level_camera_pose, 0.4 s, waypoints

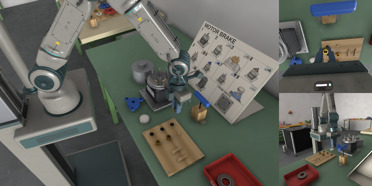R 100 633 550, 0 100 0, 44 0 -90, 17. Base. Camera 737, -6 70 72, 100 8 0
R525658387500600500544500410017 B500500500

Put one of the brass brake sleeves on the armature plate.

R522635420500600500544500410000
